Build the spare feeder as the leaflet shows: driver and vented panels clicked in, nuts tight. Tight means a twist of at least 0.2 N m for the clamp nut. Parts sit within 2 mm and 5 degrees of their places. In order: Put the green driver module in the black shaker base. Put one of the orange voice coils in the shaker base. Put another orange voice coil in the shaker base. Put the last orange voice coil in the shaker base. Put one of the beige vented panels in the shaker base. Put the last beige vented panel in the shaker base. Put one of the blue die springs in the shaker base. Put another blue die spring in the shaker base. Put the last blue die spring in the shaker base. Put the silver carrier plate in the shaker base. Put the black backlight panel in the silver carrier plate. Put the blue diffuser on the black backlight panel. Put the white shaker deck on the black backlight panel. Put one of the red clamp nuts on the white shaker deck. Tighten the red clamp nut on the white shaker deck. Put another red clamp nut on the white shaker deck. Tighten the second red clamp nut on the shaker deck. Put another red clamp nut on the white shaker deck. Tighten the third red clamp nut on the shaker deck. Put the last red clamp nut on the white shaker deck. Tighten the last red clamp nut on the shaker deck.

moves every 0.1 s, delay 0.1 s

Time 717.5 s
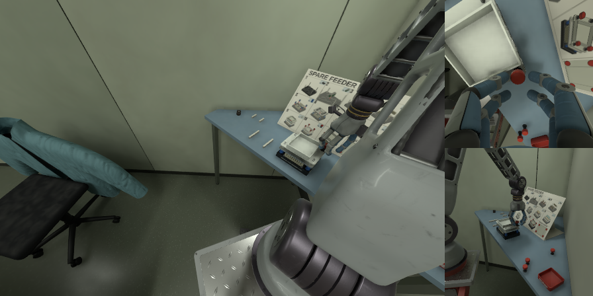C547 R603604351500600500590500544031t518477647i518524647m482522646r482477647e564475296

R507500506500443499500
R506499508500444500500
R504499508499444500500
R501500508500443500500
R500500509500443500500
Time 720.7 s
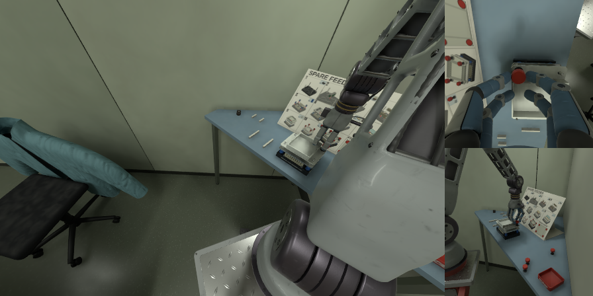C547 R597604358500600500431500428022t519480647i518518648m482516646r482485647e562476299

Rt500511496i500486494m500489495r500512495
Rt500513495i500483493m500486494r500514494
Ri500483493
Rt500513495i500482493r500506497
Rm500494498
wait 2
R502500501500512500500
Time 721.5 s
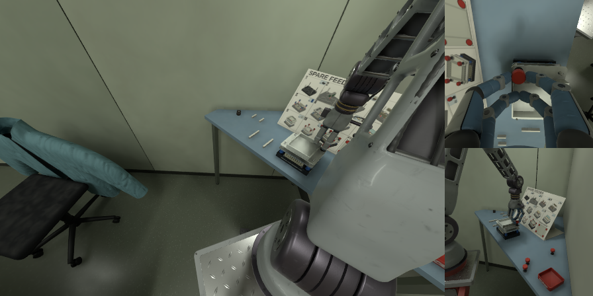C547 R597604358500600500431500428019t519482646i518518646m482506643r482494643e562476299

R505500503500534500500
R507500503500551500500
R509500503500557500500
R509500501500558500500
R508500499500557500500
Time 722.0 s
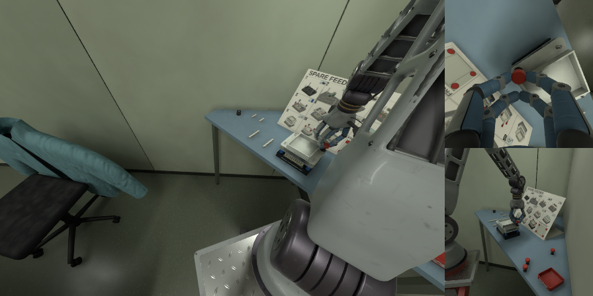C547 R601604360500600500400500493019t518483646i518518647m482506643r482494643e564477301

R508500497500557500500
R507499495500557500500
R506499493500558500500
R505500492500558500500
R503500492500557500500
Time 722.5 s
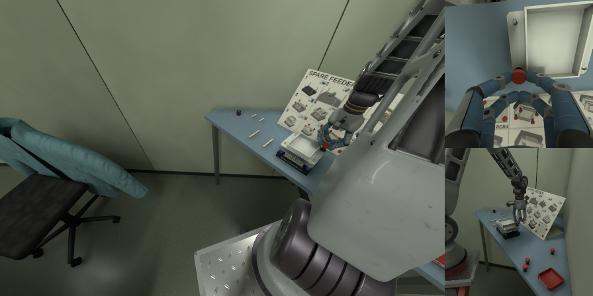C547 R604604357500600500444500583019t518483646i518518647m482506643r482494643e565477300

R501499491500557500500
R500499491500557500500
R498499491500557500500
R496499493500557500500
R494499493500557500500
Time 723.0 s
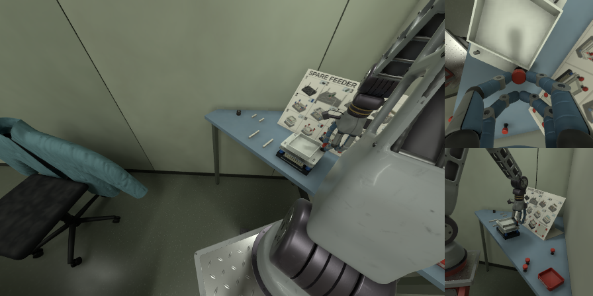C547 R605604353500600500543500591019t518483646i518518647m482506643r482494643e565476298

R492500495500558500500
R491500496500558500500
R491500498500557500500
R491500499500557500500
R491499501501557500500
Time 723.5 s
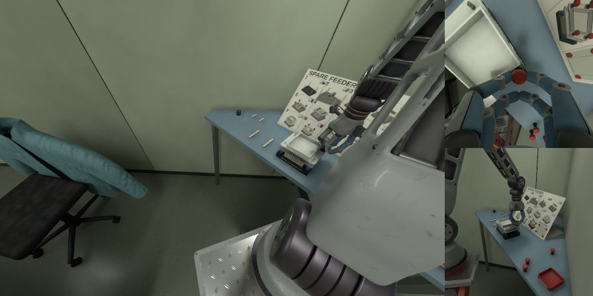C547 R601604351501600500600499509019t518483646i518518647m482506643r482494643e563475296

R491499502501557500500
R492500504500557501500
R493500505500557501500
R495500507500558500500
R496500508500558500500
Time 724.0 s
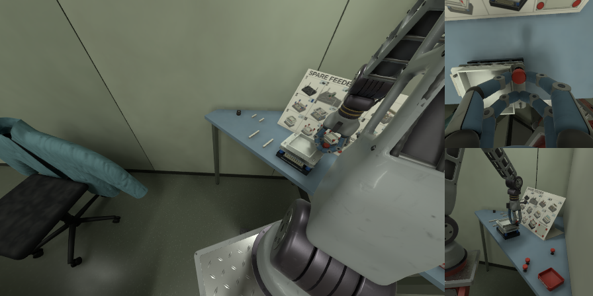C547 R597604352500600500558500419019t519483646i518518647m482506643r482494643e561474296

R498499509500557500500
R500499509500557500500
R501499507500545500500
R501499503500523500500
hold
